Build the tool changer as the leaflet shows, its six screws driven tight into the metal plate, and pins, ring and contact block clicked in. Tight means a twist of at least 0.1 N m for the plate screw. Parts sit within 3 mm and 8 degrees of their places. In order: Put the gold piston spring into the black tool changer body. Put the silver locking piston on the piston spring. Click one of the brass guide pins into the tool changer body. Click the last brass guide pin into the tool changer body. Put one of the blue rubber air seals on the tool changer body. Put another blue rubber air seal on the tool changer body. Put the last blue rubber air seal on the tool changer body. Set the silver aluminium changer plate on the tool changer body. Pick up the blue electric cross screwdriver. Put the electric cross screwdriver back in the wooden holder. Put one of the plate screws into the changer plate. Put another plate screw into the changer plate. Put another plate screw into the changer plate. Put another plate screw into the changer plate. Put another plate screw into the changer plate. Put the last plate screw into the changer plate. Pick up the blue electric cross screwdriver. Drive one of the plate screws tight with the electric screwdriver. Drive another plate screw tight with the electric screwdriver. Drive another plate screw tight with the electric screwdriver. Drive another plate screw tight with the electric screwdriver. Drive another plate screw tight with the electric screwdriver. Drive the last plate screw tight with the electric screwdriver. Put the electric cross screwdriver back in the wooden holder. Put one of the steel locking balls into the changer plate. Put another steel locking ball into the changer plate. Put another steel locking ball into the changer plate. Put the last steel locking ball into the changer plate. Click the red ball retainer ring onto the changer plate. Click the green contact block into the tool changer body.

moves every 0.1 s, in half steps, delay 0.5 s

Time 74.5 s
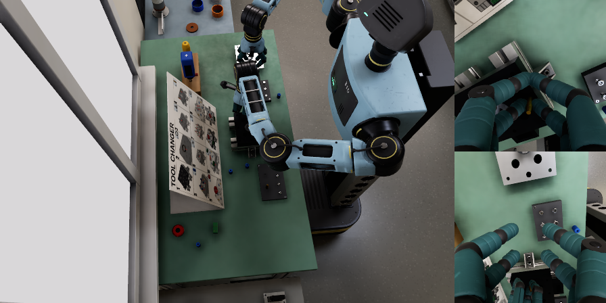C566 R517771461502600500600498491026t519479631i519521631m481521631r481479631e565713522 L508791420496600496545505589000t519505629i519495630m481489631r481509631e533734350

Li500493501m500495500r500506500
Lt500502500r500502500
Lr500499500
Lm500501500
hold
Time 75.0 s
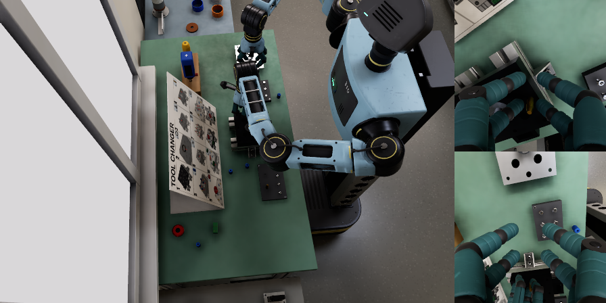C566 R517771461502600500600498491026t519479631i519521631m481521631r481479631e565713522 L508791419496600496545505589018t519518631i519484631m481481631r481518631e533734350

hold
L504492498
L504486498
L502476497
L502466497
L502452494
L504442488
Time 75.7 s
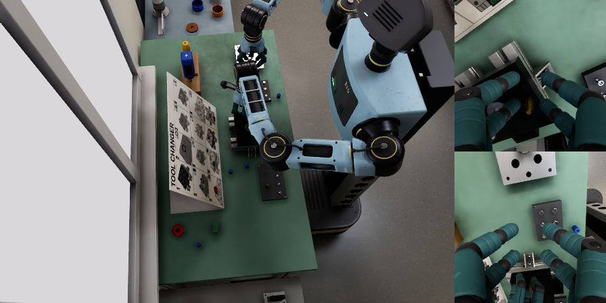C566 R517771461502600500600498491026t519479631i519521631m481521631r481479631e565713522 L508791420496600496545505589023t519520631i519480631m481480631r481520631e533733350

L509440472500494500500
L515446454500488500500
L518460433500478500500
L520478420500470500500
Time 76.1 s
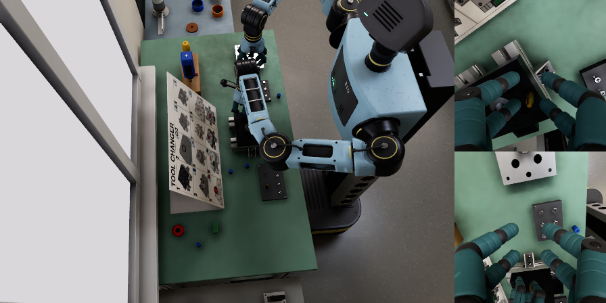C566 R517771461502600500600498491026t519479631i519521631m481521631r481479631e565713522 L509787419496600496545505589023t519520631i519480631m481481631r481520631e532731350

L522490414500464500500
L523498410500462500500
L524502408501462498500
L525502409501462498500e525520414
